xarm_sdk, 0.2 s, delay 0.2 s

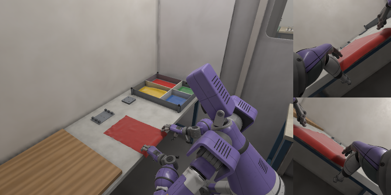R 471 -95 803, 57 8 -82, 81 12 58, 86, tips 15 -3 125, 21 100 126, 4 98 125, -13 98 122. L 469 136 803, 57 -9 -82, -81 12 -57, 85, tips 15 2 125, 21 -97 126, 4 -98 125, -12 -98 122. Base. Camera -40 790 1760, 53 -67 -52, -79 -61 -2
right.set_servo_cartesian([470.7, -95.0, 802.5, 144.8, 0.2, 98.4])
right.set_gripper_position(765)
right.move_thumb(14.8, -2.7, 124.8)
right.move_index(20.8, 99.8, 126.0)
right.move_middle(4.1, 97.6, 125.1)
right.move_ring(-12.8, 97.9, 122.0)
left.set_servo_cartesian([469.2, 135.7, 802.8, -145.0, -0.1, -98.8])
left.set_gripper_position(752)
left.move_thumb(15.2, 2.5, 125.4)
left.move_index(20.7, -97.0, 125.9)
left.move_middle(4.1, -97.9, 125.1)
left.move_ring(-12.4, -98.0, 121.7)
base.move(0.0, 0.0, 0.0)

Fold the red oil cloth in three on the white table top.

right.set_servo_cartesian([478.9, -95.1, 795.3, 129.4, 0.1, 98.5])
right.set_gripper_position(676)
right.move_thumb(14.8, 2.7, 124.2)
right.move_index(20.8, 93.5, 125.3)
right.move_middle(4.1, 90.9, 125.1)
right.move_ring(-12.4, 91.7, 122.0)
left.set_servo_cartesian([475.8, 136.0, 794.2, -129.5, 0.0, -98.8])
left.set_gripper_position(686)
left.move_thumb(15.3, -0.8, 124.9)
left.move_index(20.7, -94.0, 124.9)
left.move_middle(4.1, -90.8, 125.1)
left.move_ring(-12.4, -91.9, 121.6)
